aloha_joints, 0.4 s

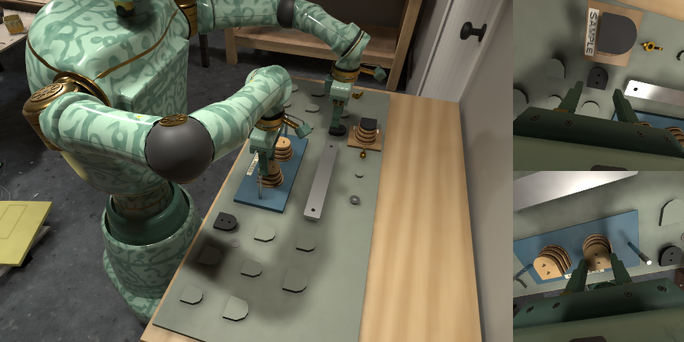R joints 117 21 -104 111 -107 92 -121, 435 -48 73, 0 0 -100, -1 -100 0, 41. L joints 97 37 -81 89 126 -118 91, 562 196 68, 0 0 -100, -1 -100 0, 55. Torso joints 242. Base. Camera 613 -673 686, -22 68 -70, 95 31 0
[1.695, 0.638, -1.418, 1.558, 2.191, -2.059, 1.594, 0.50, 2.043, 0.373, -1.816, 1.932, -1.871, 1.607, -2.105, 0.37, 0.242, 0.000, 0.000, 0.000]

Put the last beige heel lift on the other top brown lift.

[1.695, 0.639, -1.418, 1.558, 2.191, -2.059, 1.594, 0.50, 2.043, 0.367, -1.823, 1.931, -1.877, 1.607, -2.109, 0.50, 0.242, 0.000, 0.000, 0.000]
